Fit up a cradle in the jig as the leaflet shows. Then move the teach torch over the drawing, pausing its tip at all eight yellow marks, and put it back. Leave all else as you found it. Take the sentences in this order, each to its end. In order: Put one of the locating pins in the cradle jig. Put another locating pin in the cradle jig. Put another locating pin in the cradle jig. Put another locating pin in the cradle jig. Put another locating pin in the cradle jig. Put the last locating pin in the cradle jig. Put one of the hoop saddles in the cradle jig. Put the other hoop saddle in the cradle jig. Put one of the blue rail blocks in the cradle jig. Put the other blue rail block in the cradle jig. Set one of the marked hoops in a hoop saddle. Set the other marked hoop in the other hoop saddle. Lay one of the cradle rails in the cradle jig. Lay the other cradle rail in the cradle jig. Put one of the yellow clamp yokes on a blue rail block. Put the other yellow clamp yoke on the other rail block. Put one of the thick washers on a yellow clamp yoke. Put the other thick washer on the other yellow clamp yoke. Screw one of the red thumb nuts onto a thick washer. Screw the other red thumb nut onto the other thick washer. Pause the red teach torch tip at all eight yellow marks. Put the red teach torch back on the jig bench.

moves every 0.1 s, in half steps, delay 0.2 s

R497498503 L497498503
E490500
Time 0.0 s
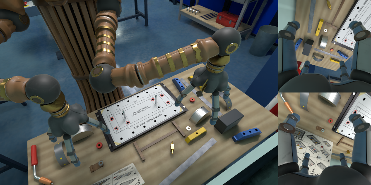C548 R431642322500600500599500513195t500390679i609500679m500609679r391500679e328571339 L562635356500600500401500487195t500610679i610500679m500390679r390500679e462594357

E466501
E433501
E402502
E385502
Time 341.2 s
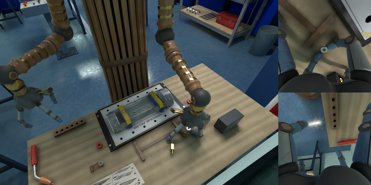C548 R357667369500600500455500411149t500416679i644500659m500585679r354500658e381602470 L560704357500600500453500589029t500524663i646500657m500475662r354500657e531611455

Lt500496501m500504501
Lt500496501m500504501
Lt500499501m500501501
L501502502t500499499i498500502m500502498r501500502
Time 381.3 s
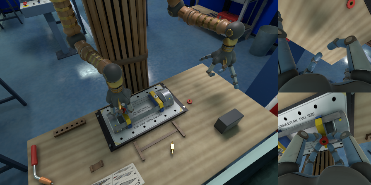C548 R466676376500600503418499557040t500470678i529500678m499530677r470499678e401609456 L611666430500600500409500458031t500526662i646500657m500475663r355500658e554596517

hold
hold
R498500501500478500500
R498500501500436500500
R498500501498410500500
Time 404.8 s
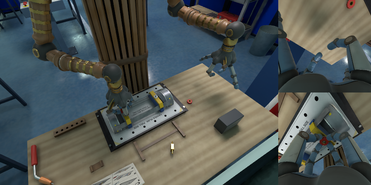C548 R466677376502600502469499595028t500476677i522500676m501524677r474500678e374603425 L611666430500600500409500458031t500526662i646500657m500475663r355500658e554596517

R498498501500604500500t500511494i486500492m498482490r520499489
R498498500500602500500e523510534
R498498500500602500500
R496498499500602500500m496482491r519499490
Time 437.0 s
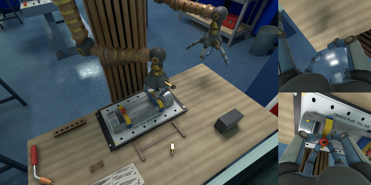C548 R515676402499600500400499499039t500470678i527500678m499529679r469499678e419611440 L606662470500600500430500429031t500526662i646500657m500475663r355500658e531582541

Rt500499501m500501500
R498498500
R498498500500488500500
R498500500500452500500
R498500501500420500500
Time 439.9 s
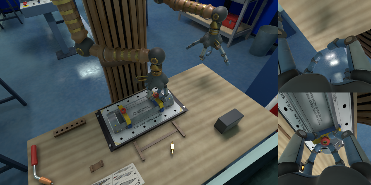C548 R515676402501600501545499589045t500467679i532500679m500532679r468500678e418611439 L606662470500600500430500429031t500526662i646500657m500475663r355500658e531582541

R498498500500408500500
R498498501500406500500
R498500501500406500500
R498500501500416498500
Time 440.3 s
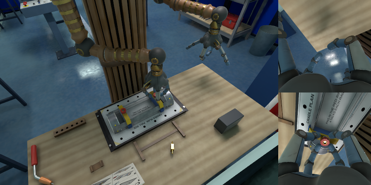C548 R515676402500600502475498597045t500467679i532500679m500532679r468500678e419611438 L606662470500600500430500429031t500526662i646500657m500475663r355500658e531582541

R498498500500452498500
R498498500500486500500
hold
hold
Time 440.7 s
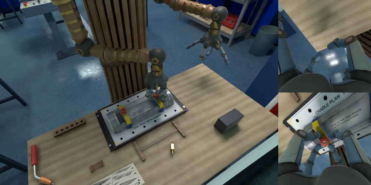C548 R515676402499600502432498573045t500467679i532500679m500532679r468500678e419611438 L606662470500600500430500429031t500526662i646500657m500475663r355500658e531582541

Rt500504500i497500500m500497500r502500501
Rt500509500i491500500m500491500r508500501
Rt500502499i498500499m500498499r501500499
Rt500506497i491500496m500491496r509500496
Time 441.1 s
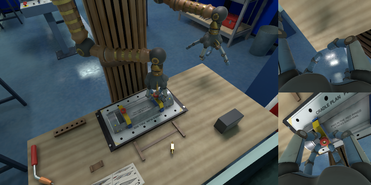C548 R515676402499600502432498573038t500472679i529500679m500529679r470500679e419611438 L606662470500600500430500429031t500526662i646500657m500475663r355500658e531582541

Rt500510495i485500493m500485493r516500493
Rt500515493i479500490m500478489r522500489
Rt500510496i485500493m500483492r518500492
Rt500507497i489500495m499486494r514500493
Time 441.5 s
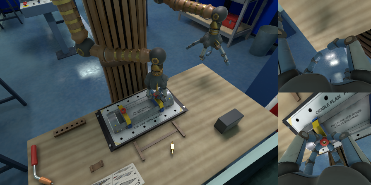C548 R515676402499600502432498574028t500477677i522500677m500525678r474500678e419611438 L606662470500600500430500429031t500526662i646500657m500475663r355500658e531582541

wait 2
R498500500498508500500i488500494
R498500500498544500500
R498500500500578500500t500509496i486500493m499484492r517501492
R498500500500592500500t500510494i484500491m498482490r519500490
R498500500500594500500t500512494i482501490m498480489r521500489
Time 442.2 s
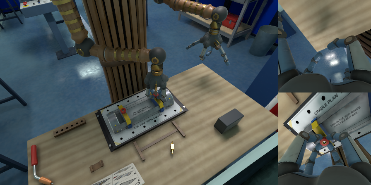C548 R515676402499600501451499587028t500477677i522500677m501525678r474500678e418611439 L606662470500600500430500429031t500526662i646500657m500475663r355500658e531582541

R499500498500594500500
R499500498500594500500t500511494
R499500498498594500500m497480489
R500500498498594500500
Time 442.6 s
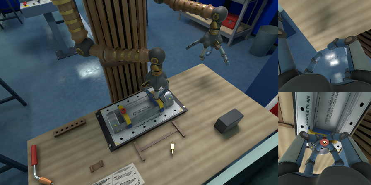C548 R515676402500600502512498599027t500478677i522500677m501525678r475501678e418611439 L606662470500600500430500429031t500526662i646500657m500475663r355500658e531582541

R499498496500596500500
R499500496500596498500
R499500496500594500500m496480489r519499490
R499500496500594500500
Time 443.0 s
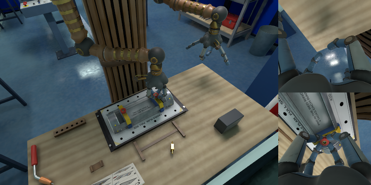C548 R515676402501600501581499559027t500477677i523500677m502525678r475501677e417611440 L606662470500600500430500429031t500526662i646500657m500475663r355500658e531582541

R499500496498594500500
R497500495498594500500
R497500495500594500500i481503489m494480489
R497500495500594500500
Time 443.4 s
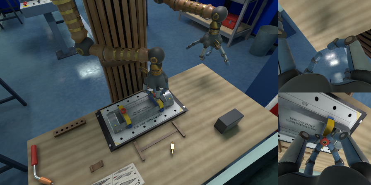C548 R515676403501600499600499490027t500477677i523500677m502524678r475501677e417611440 L606662470500600500430500429031t500526662i646500657m500475663r355500658e531582541

R497500495500594500500
R495500495500592500500
R495500495500590500500
R495500495500590500500
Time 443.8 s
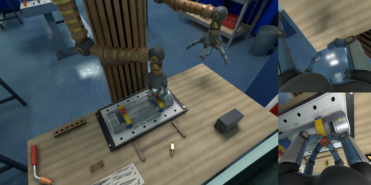C548 R515676403501600499568499427027t500477677i523500677m501524678r475500678e418611440 L606662470500600500430500429031t500526662i646500657m500475663r355500658e531582541

R495498495500592500500
R495500495500594500500
R495500497500594502500
R495500497500594502500
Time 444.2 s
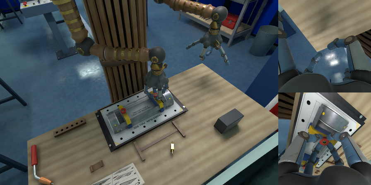C548 R516676402500600499505499400027t500476677i523500677m501524677r475500678e418611440 L606662470500600500430500429031t500526662i646500657m500475663r355500658e531582541

R495500497500594500500
R495500497498594500500
R495500497500594500500
R495500497500594500500
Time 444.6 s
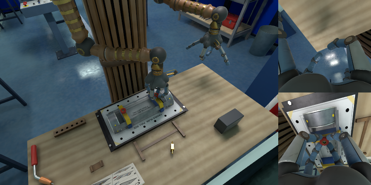C548 R516676402499600500445499417027t500476677i522500677m500523677r475499678e419611439 L606662470500600500430500429031t500526662i646500657m500475663r355500658e531582541

R494500499500594502500
R496500499500588502500i483503491m496482490
R496500499500554500500
R496500499500518500500
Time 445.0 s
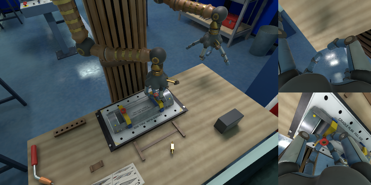C548 R515677402498600500403499474027t500476677i522500676m500523677r475499678e419611439 L606662470500600500430500429031t500526662i646500657m500475663r355500658e531582541

hold
hold
Rt500509495i487501493m497486492r516501492
Rt500503499i496500498m499495498r505501498
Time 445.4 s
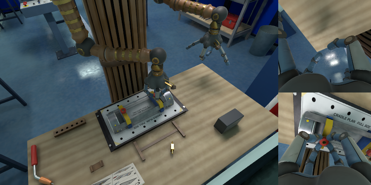C548 R515677402498600501400498499028t500476677i522500677m499524678r474499678e419611439 L606662470500600500430500429031t500526662i646500657m500475663r355500658e531582541

Rt500499500i501500500m500501500r499500500
Rt500499500i501500500m500501500r499500500
Rt500498500i502500500m500502500r499500500
Rt500498500i502500500m500502500r498500500
Rt500497500i503500500m500503500r497500500
hold
Rt500498500i503500500m500503500
Rt500498500i504500501m500503500r499501500
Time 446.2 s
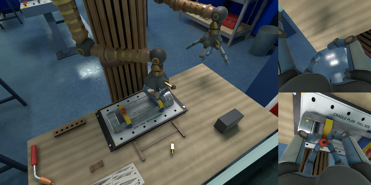C548 R515677402498600501400498498037t500471678i526500677m499528678r469499679e419611439 L606662470500600500430500429031t500526662i646500657m500475663r355500658e531582541

Rt500498501i505500502m500503501
Rt500498501
R498498501500494500500
R498498501500460500500t500499500
R500498500500424498500i501500500
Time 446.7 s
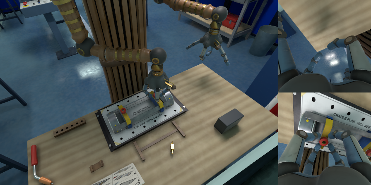C548 R515677402498600501400498498042t500469679i531500678m499531678r468499679e419611439 L606662470500600500430500429031t500526662i646500657m500475663r355500658e531582541

R500500500500408498500
R498500501500406500500m501501500
R496500501500408500500r499500500
R496498499500408500500
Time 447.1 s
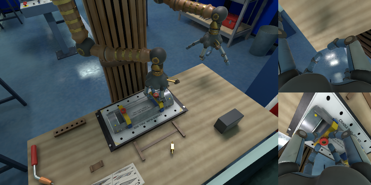C548 R516677402498600500417499444044t500468679i532500679m499531679r468500679e419611439 L606662470500600500430500429031t500526662i646500657m500475663r355500658e531582541

R498498500500406500500
R498498500500406500500
R498500500500406500500
R498500501500406500500
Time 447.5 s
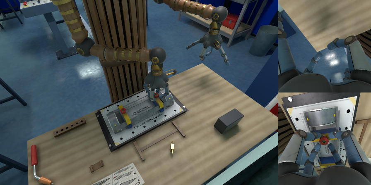C548 R515676402499600499476499403044t500468679i532500679m500532679r468500679e419611440 L606662470500600500430500429031t500526662i646500657m500475663r355500658e531582541

R498500501500406500500
R498498500500408500500
R498498501500410500500
R498500501500410500500
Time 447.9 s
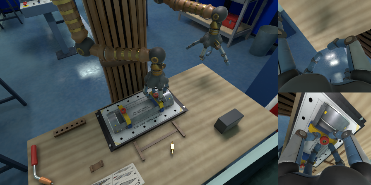C548 R515677402500600498547499412044t500468679i532500679m500532679r468500679e418611440 L606662470500600500430500429031t500526662i646500657m500475663r355500658e531582541

R498500500500408500500
R498500500500408500500
R498500501500408500500
R498500501500406500500
